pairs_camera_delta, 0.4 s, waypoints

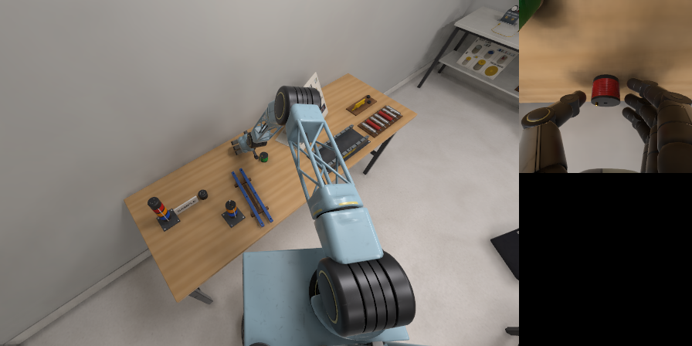R -96 -173 1406, -30 -2 95, -88 39 -27, 68, tips 0 -46 175, 30 45 178, 0 45 178, -30 44 178. Base. Camera 1894, 0 -56 -83

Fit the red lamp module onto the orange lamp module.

position x=-1 y=+0 z=+4 rotation rx=+0.2 ry=+0.0 rz=+0.0 grip=-1 thumb thumb_x=+0 thumb_y=+1 thumb_z=+1 index index_x=+0 index_y=-1 index_z=+0 middle middle_x=+0 middle_y=+0 middle_z=+0 ring ring_x=+0 ring_y=-1 ring_z=+0 | base forward=+0 left=+0 turn_left=+0.0
